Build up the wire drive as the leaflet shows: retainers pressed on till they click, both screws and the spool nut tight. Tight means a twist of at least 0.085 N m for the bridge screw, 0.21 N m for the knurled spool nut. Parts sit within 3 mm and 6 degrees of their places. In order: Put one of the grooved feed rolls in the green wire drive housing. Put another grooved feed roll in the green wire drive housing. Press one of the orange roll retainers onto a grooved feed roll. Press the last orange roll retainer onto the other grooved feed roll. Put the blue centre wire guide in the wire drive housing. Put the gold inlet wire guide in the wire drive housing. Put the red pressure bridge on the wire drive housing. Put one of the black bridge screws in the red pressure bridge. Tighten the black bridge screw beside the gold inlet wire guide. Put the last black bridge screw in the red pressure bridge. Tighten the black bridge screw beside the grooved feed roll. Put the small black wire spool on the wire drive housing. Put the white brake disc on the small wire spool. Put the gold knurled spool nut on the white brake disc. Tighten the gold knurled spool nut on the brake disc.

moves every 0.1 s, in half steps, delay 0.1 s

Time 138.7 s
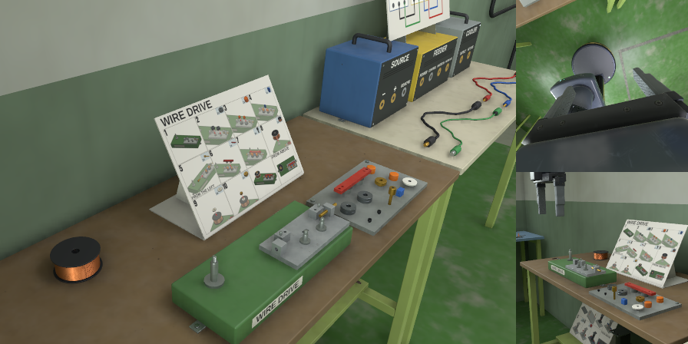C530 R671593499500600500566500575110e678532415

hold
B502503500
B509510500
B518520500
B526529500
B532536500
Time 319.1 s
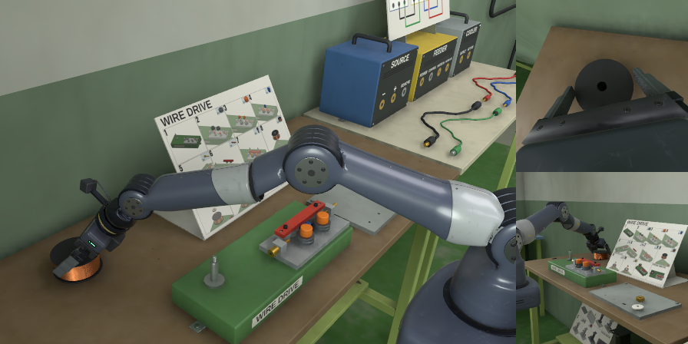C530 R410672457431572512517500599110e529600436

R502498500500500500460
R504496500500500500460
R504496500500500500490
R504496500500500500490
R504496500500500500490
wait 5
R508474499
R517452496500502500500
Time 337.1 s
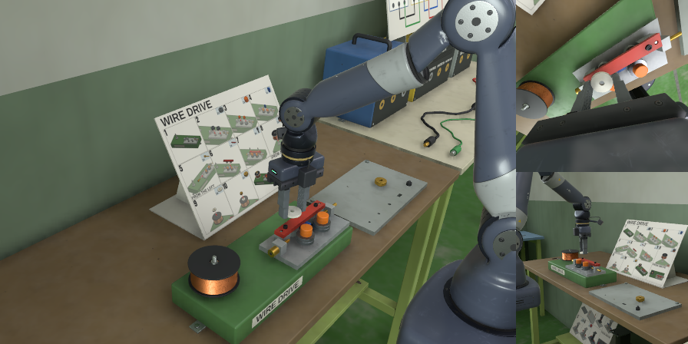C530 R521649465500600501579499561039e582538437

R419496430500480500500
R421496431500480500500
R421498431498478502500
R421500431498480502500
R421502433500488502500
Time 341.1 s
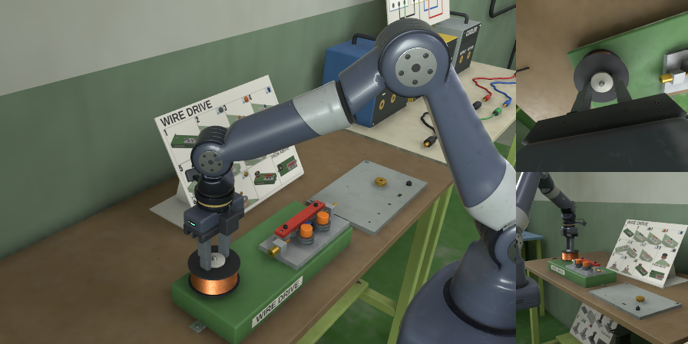C530 R487655434500600500564499577039e558552427

hold
hold
R502488498
R502462498
R516452516500498500500
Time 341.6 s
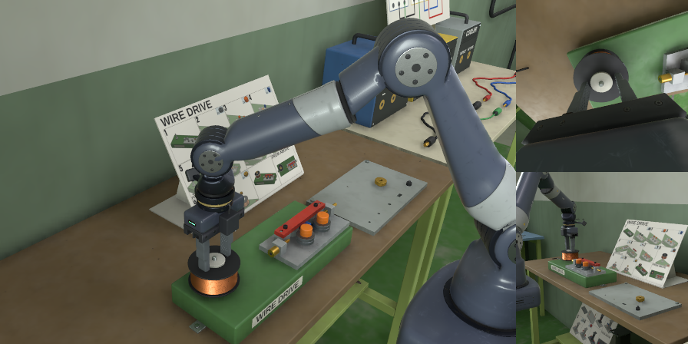C530 R487654434501600500564499577049e559550427

R545464545500492500500
R567482566500486500500
R576492575500484500500
R579496580500484500497
R579498580500484500500
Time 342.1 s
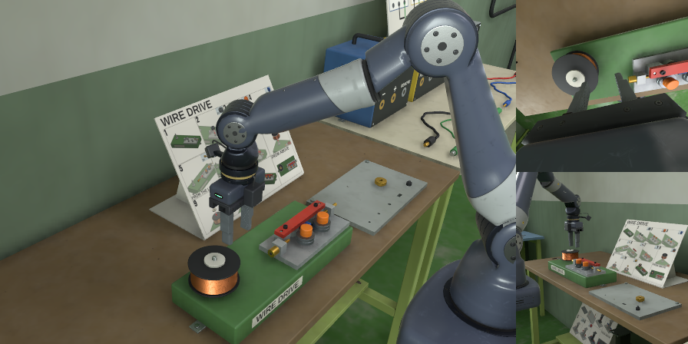C530 R501647449500600500556500583049e572543433

R580500578500482500507
R579502580500482498500
R581504580500484498500
R579508580500484500500
R579510580502484500500
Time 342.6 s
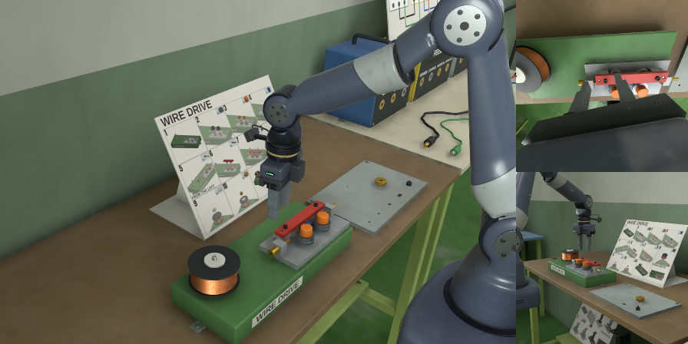C530 R522648471500600499541500591046e583539440

R577512579502484498500
R577510579502484498500
R579510580500482500500
R579510580500482500500
R578514577502484498500
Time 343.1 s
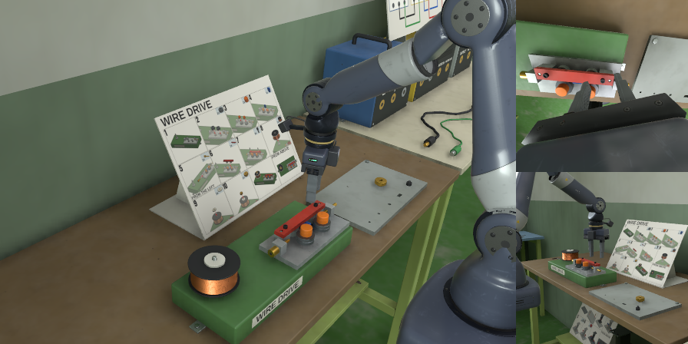C530 R543651493500600499526501597046e590539449

R575516579502484498500
R577518579500484500500
R576518577500484500500
R576518577502482498500
R577520579502482498500
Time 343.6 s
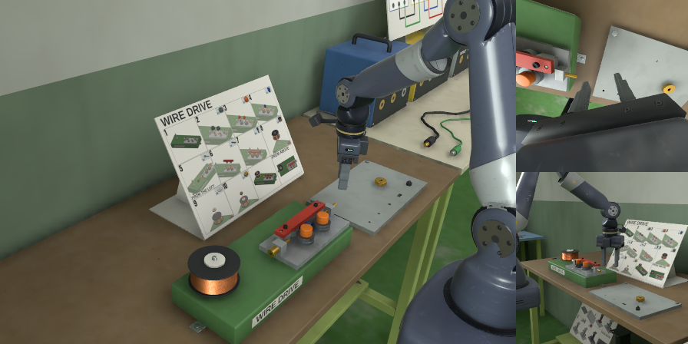C530 R563656515500600499511501599046e595542461

R576522577502484500500
R576526577500484500500
R574528577500480500500
R572530575502484498500
R572532571
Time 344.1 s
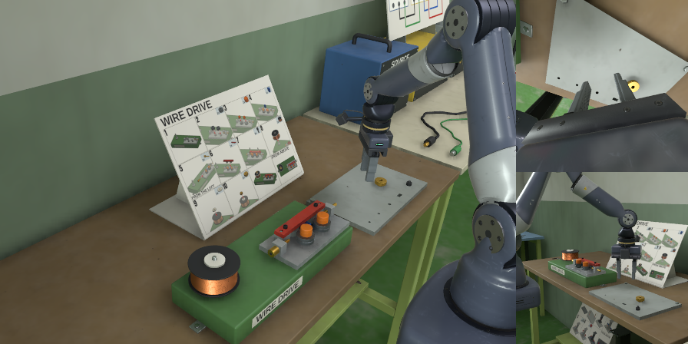C530 R583663536500600499494501600046e602550476

R561532561
R541528543500500500500
R522518521
R509508507
hold
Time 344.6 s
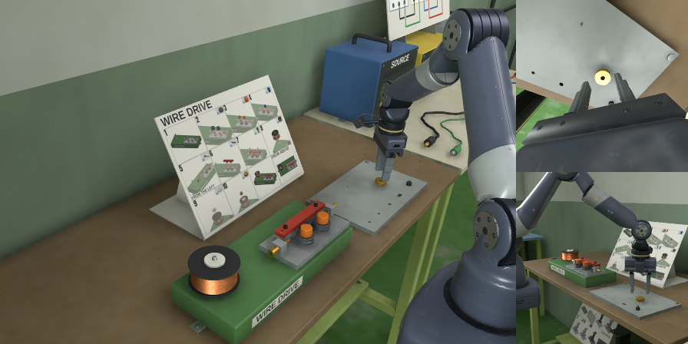C530 R595670548500600499492501600046e606557485

hold
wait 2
R498498498
R496498496
hold
R500500498
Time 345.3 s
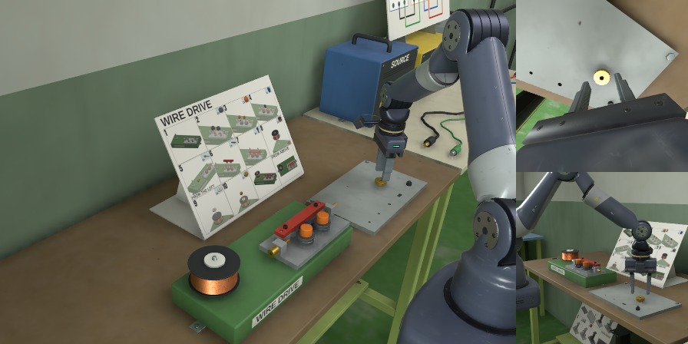C530 R595670548500600500492500600046e605556484

hold
hold
R502514500
R502528500
R500532500
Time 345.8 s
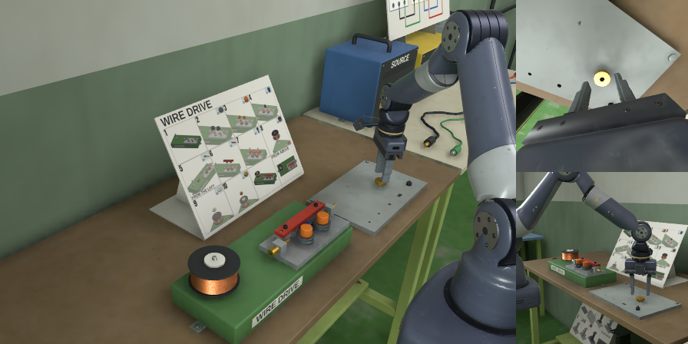C530 R595673548500600500492500600046e605558486

R500524498
R500514498
R500504498
hold
R500498498502500502460
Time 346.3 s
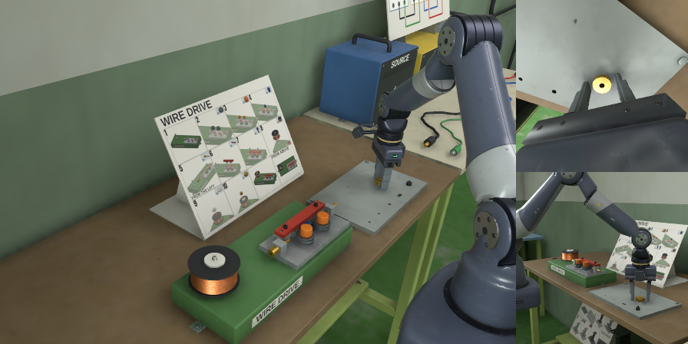C530 R595677548500600500492500600046e605560488

R500498498502500502460
R500498498500500500460
R500498500500500500463
hold
hold
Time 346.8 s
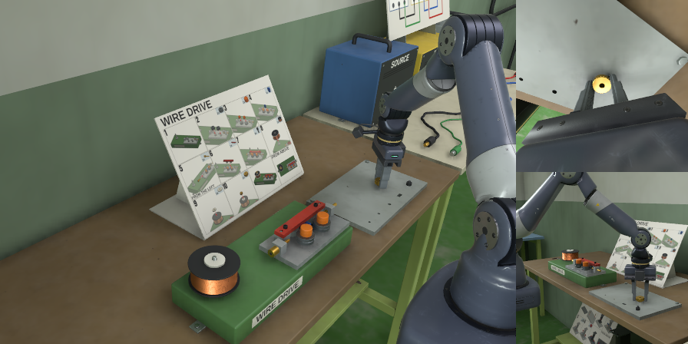C530 R595677548499600500492500600031e605560487

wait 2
R495478491
R484458482
R462446459500496500500
R445446439500490500500
R434452430500486500500
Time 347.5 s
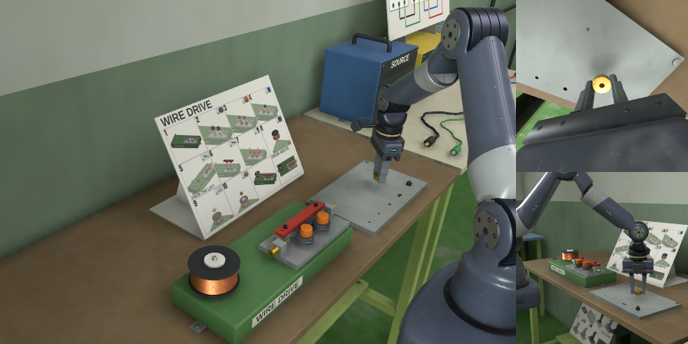C530 R589668542500600501490499599031e602552478

R430458426498484500500
R430464426498484500500
R426468425500482500500
R426472425500482500500
R426474425498482500500
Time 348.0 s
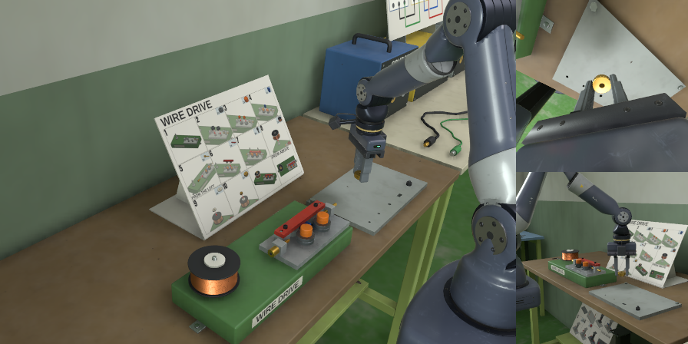C530 R570658522500600501474499597031e596543462

R426478423498482502500
R426480423500482502500
R426480423500484502500
R426482423498484500500
R424484423498482500500
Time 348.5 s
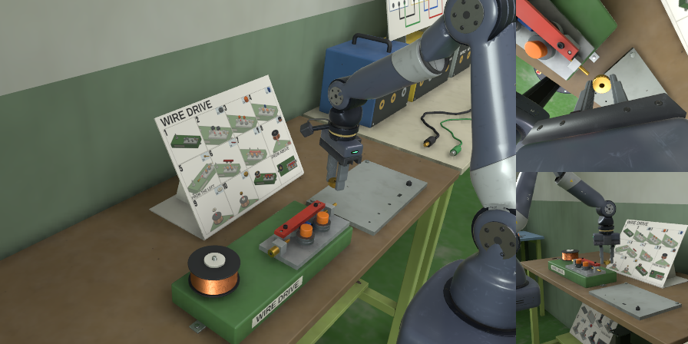C530 R550652501500600501459499591031e591539450

R425484421500482502500
R425484421500482502500
R426486423498482500500
R424490423498482500500
R424492423500484502500
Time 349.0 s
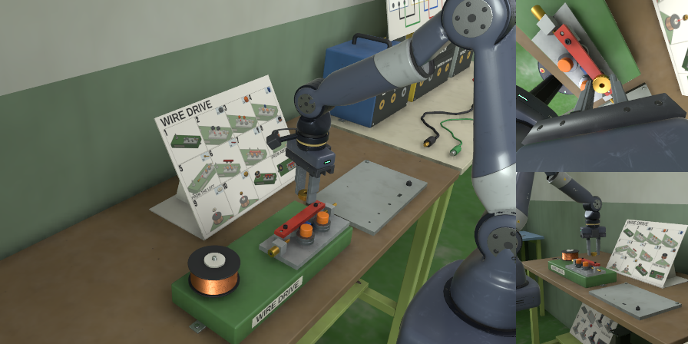C530 R529649479500600501444500583031e584539441

R423492421500484502500
R423492421498482500500
R424494423498482500500
R424496423500482502500
R424498423500482502500
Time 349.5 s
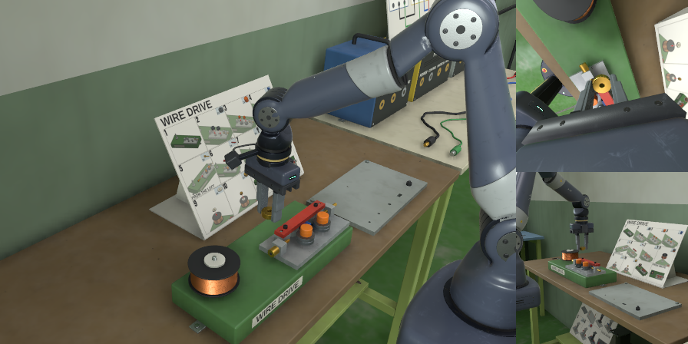C530 R509647458501600501432500573031e574542434

R425500421498482502500
R428504423498488500500
R432506428
R450510448
R469510468500500502500
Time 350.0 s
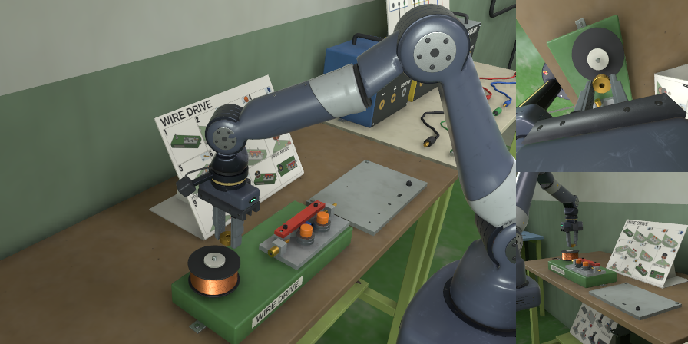C530 R489648437501600500424500565031e561549428

R487506486
hold
hold
hold
R502498500
hold
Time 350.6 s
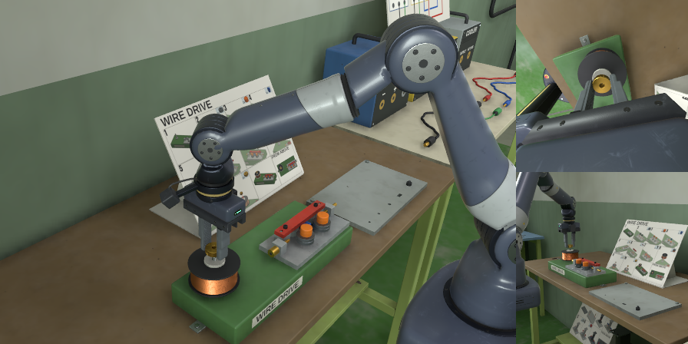C530 R486650434500600500424500565031e560550427

R504498502
hold
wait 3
R504502500
R504506500500500502500
R502506500
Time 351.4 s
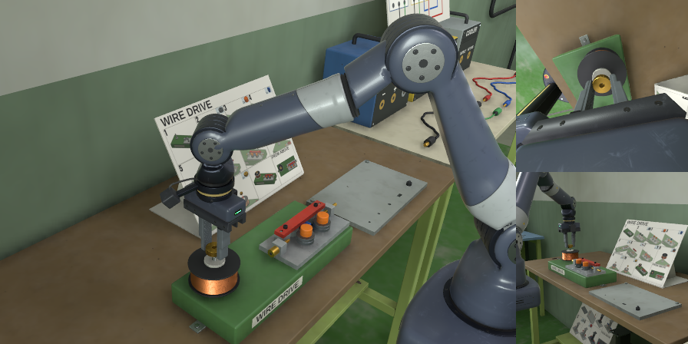C530 R486650434500600500424500565031e560550427

R502504502
hold
R504502500
R504502500
R502502500
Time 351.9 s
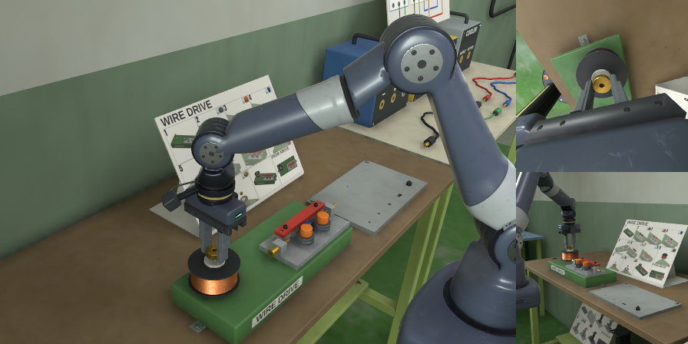C530 R486652434499600500424499565031e560550427

hold
hold
R502502500500542500500
R502502500500586500500
R502500500498602500500
R502500502498606500500
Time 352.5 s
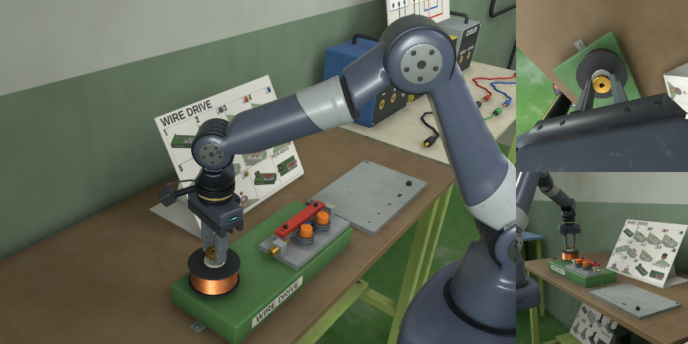C530 R486652434499600500456499590031e559550427

R502500502500606500500
R502500502498604500500
R502500502498602500500
R502500502500602500500
R502500502500604502500
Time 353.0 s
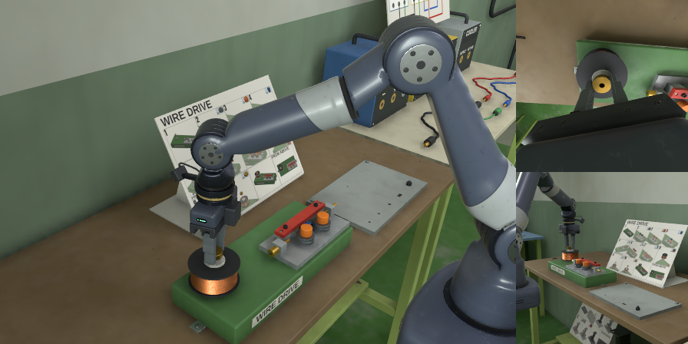C530 R486652434500600500550500587031e559551427

R502500502500604502500
R502498502500602500500
R502498502498604502500
R502498502500604502500
R502498502500604500500
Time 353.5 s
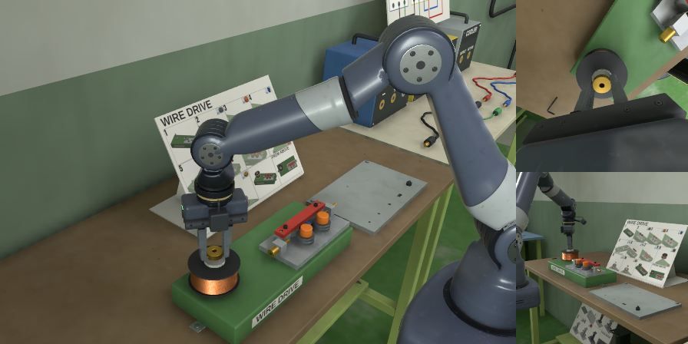C530 R486652434500600500600500507031e559550427

R502498502500602500500
R502498502500602500500
R502498502500604500500
R502498502500604500500
R502498502500602500500
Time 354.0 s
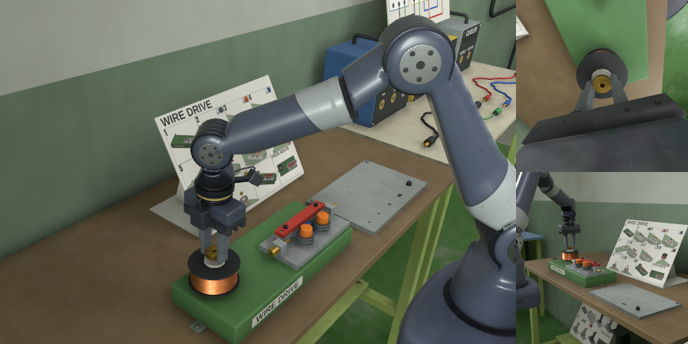C530 R486652434500600500562500422031e559551427

R502496502500596502500
R502496502500562502500
hold
R502496500500502500500
R502496500500500500500
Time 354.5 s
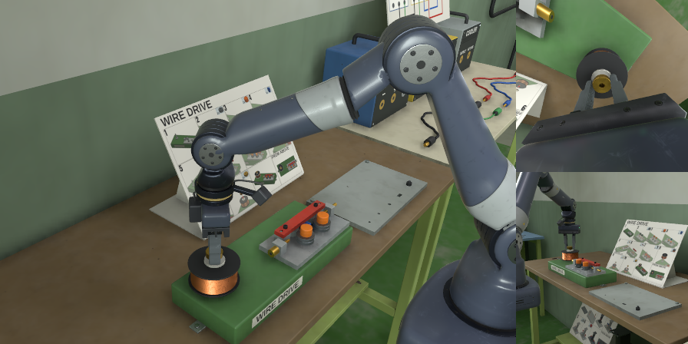C530 R486652434499600500511500401031e559550427

hold
R502498502500500500515
R502498502500500500509
R504498500
hold
R502498500500492500500
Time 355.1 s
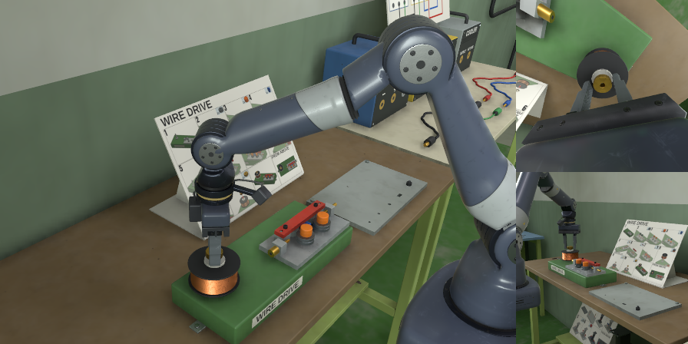C530 R486652434500600500511500401040e559550427

R502498500500452500500
R502498500500412500500
R504498500500392500500
R504498500500392500500
R502498500500390500500
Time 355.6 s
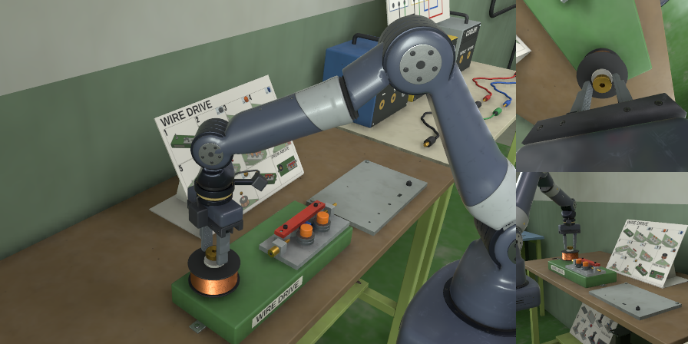C530 R486652434500600500576500435040e559550427

R502498500500388500500
R502500500500388500500
R502500500500388502500
R502498500500392502500
R504498502500390500500
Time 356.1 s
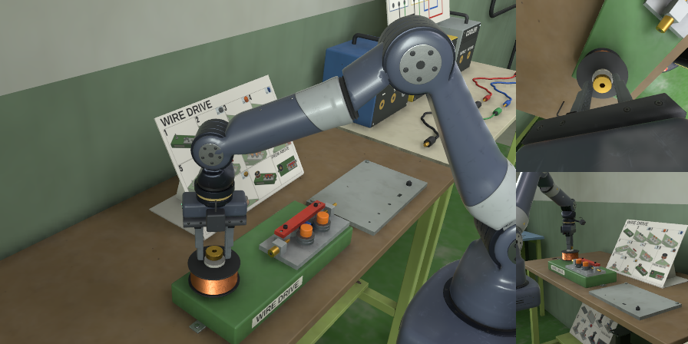C530 R486652434499600500595501532040e559550427

R504498502502388500500
R502500500502388500500
R502498500500390500500
R502498500500390500500
R504498500500388500500
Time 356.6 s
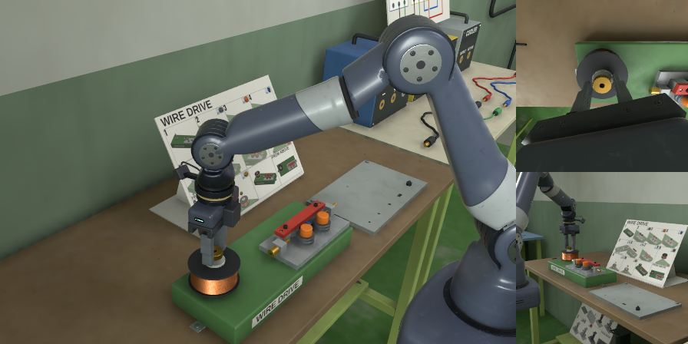C530 R486652434499600500518500598040e559550427

R504498500502390500500
R502498500502388500500
R502498500500390500500
R502500500500390500500
R502500502500388500500
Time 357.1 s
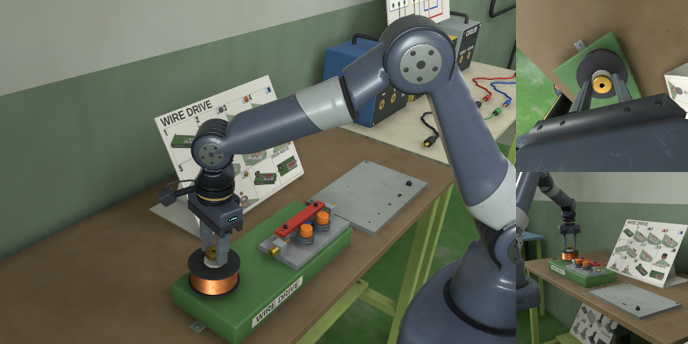C530 R486652434499600500425500566040e559550427

R502498502502388500500
R504498502502390500500
R504498500500390500500
R502498500500390500500
R502498500500390500500
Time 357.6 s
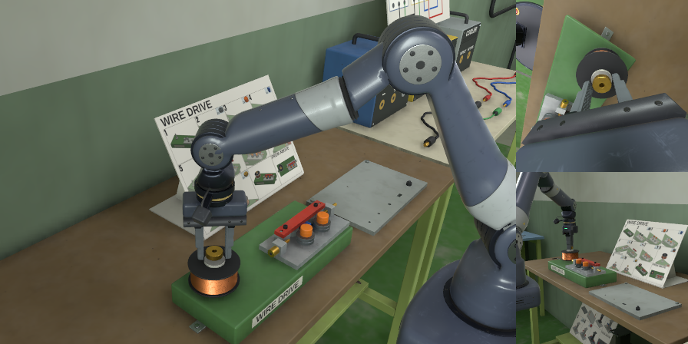C530 R486652435500600500405500468040e559551427

R502500500500390500500
R502500500500388500500
R502498500500396502500
R504498500500436502500
R504498500500478500500
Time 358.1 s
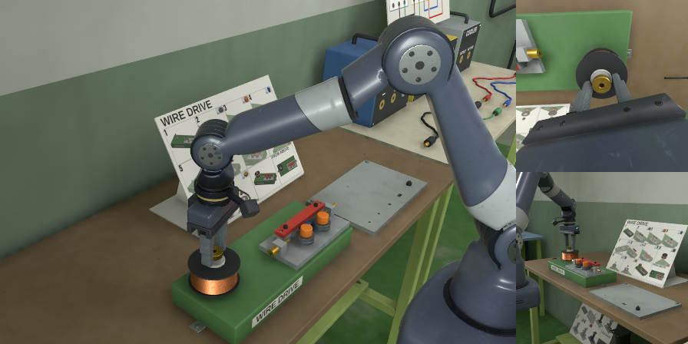C530 R486652434499600500466500406040e559550427

hold
R502498500500500500460
hold
hold
hold
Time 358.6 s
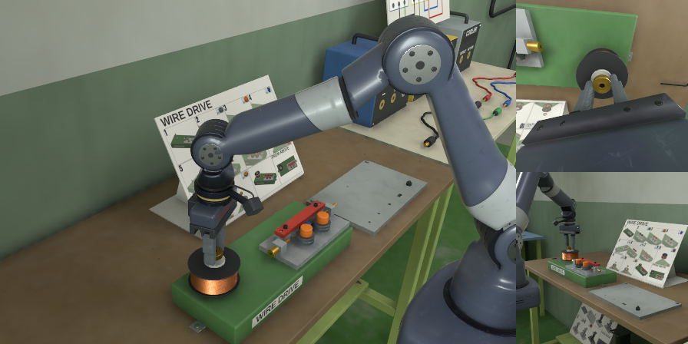C530 R486652434500600500467500405031e559551427

R502498500500508500500
R502498502500546500500
R502498502500588502500
R502498500500608500500
R502498500500610500500
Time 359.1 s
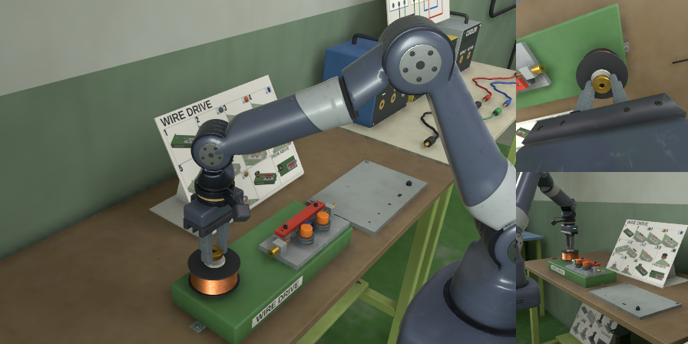C530 R486652434500600500423500436031e559551427

R502498500500612502500
R502498500500612500500
R502498500498610500500
R502498500500612502500
R502498500500612500500
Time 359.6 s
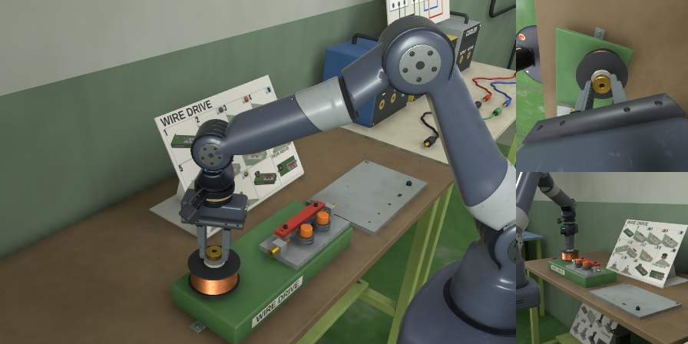C530 R486652434500600500406500535031e559551427

R502498500498610502500
R502498500500610502500
R502498500500610500500
R502498500498610500500
R502498500500612502500
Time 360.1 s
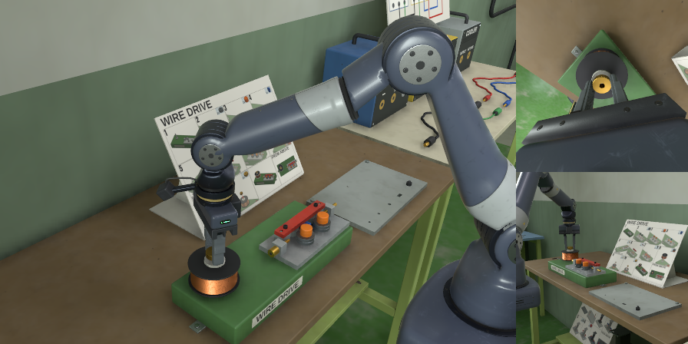C530 R486653434500600500482500598031e559551427

R502498500500612500500
R502498500498612500500
R502498500498612502500
R502498500500610502500
R502498500498610502500
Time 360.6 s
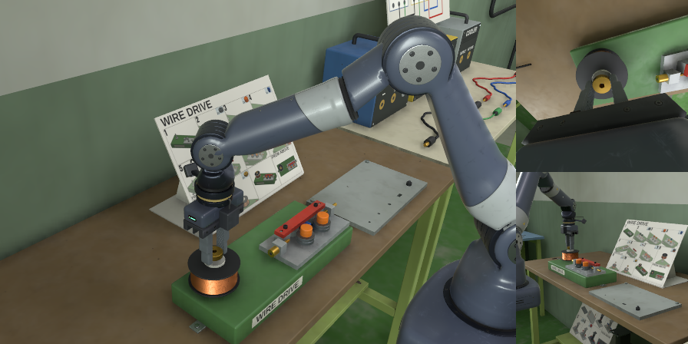C530 R486653434500600500576500565031e559551427

R502498500498610502500
R502498502500610502500
R502498502500612502500
R502498502500612502500
R502498502500612502500
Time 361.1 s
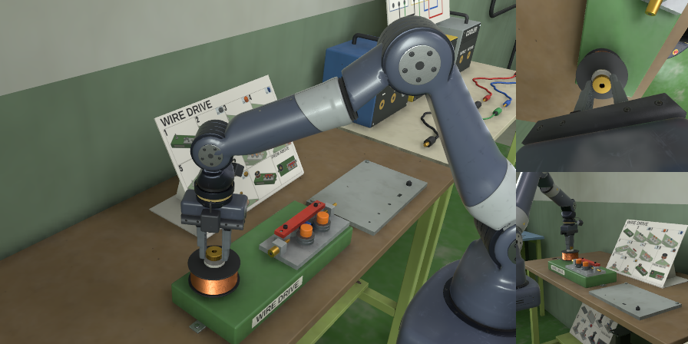C530 R486653434500600500594500466031e559551427

R502498502500610502500
R502498500500610502500
R502498502500612502500
R502498502500602500500
R502498502500564500500
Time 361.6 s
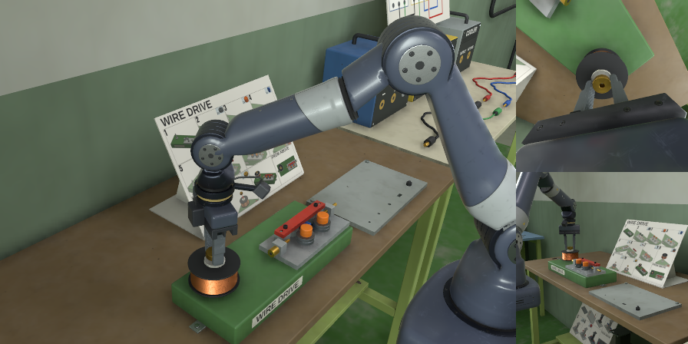C530 R486653434500600500521500402031e559551427

R502498502500522502500
hold
R502498502500500500500
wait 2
R502498502500500500514
R502498502500500500509
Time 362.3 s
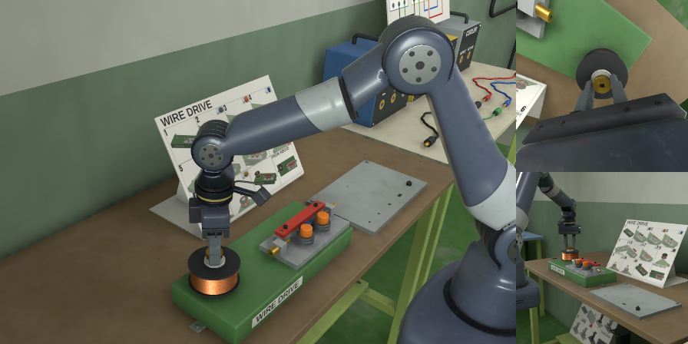C530 R486653434500600500511500401031e559551427

R502498500500498500500
hold
R504498500500492500500
R504498500500454500500
R502498500500412500500
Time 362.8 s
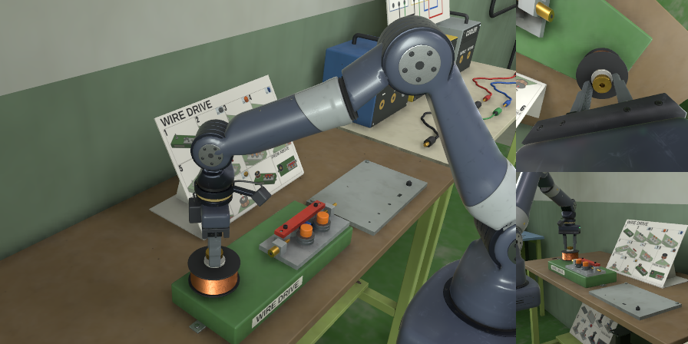C530 R486653435500600500517500402040e559551427

R502498500500392500500
R502498500500390500500
R504498500500390502500
R502498500500388502500
R502498500502388500500
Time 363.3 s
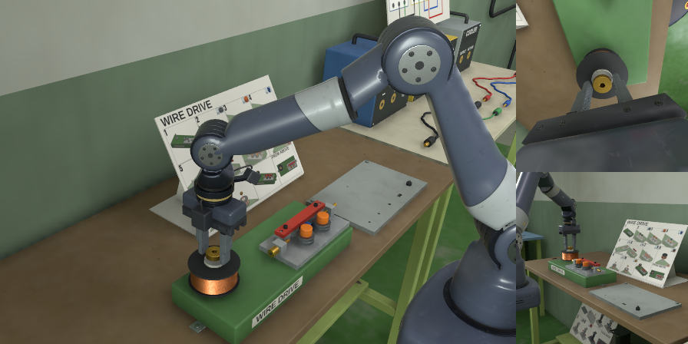C530 R486653434499600500592500462040e559551427

R502498500502390500500
R504498500500390500500
R504498502500390500500
R502498500500390500500
R502498500500390500500
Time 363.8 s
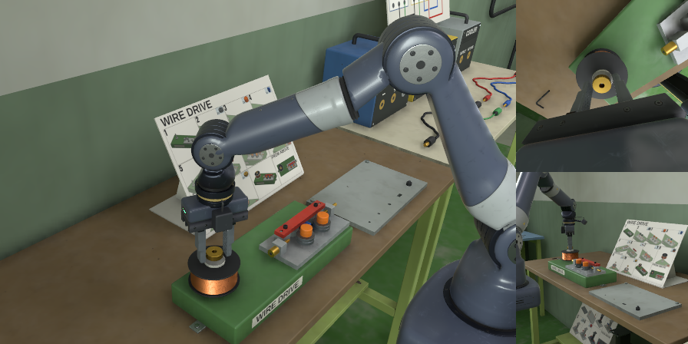C530 R486652434499600500579500561040e559551427

R502500500500390500500
R504500500502390500500
R502498500502388500500
R502498502500388500500
R502498502500390500500
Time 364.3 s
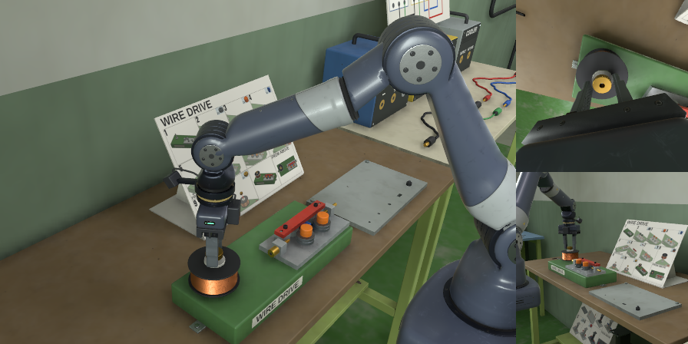C530 R486653434499600500487500599040e559551427

R502498500500390500500
R502498500500390500500
R504500500500390500500
R504498500502388500500
R502498500502388502500
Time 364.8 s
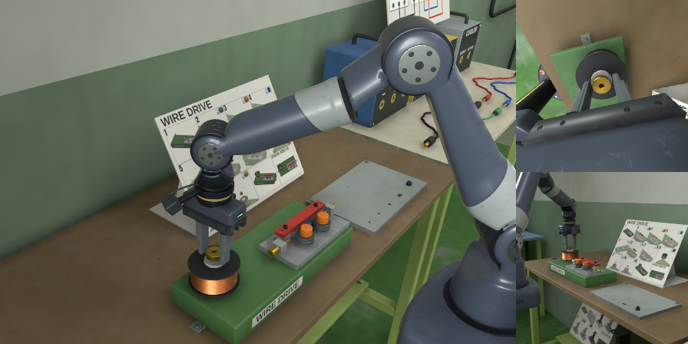C530 R486653434500600500408500540040e559551427

R502498500500390500500
R504498502500388500500
R502498502500390500500
R502498500500388500500
R502498500500390500500
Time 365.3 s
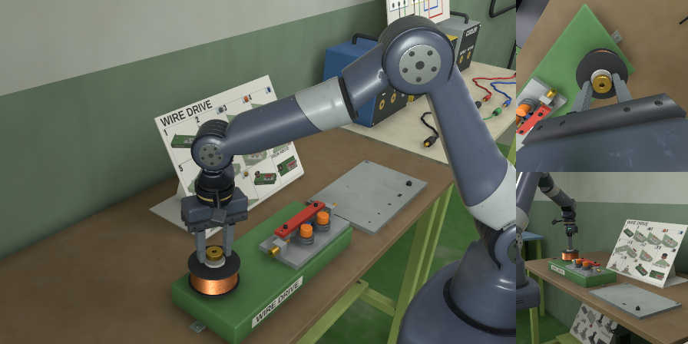C530 R486653435500600500420500440040e559551427

R504498500500398502500
R504498500500436502500
hold
hold
R502498502500500500460
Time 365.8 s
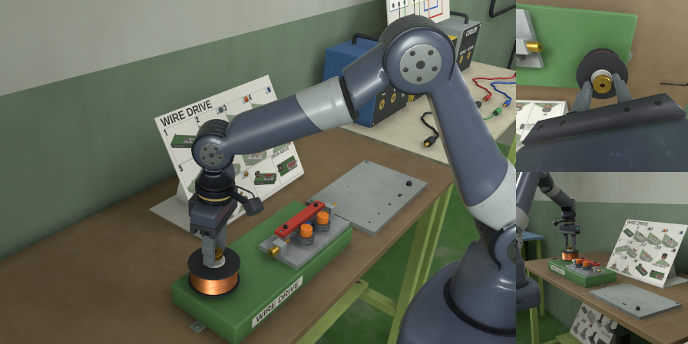C530 R486653434499600500467500406040e559550427

hold
hold
hold
R504498500500508500500
R504498500500546500500
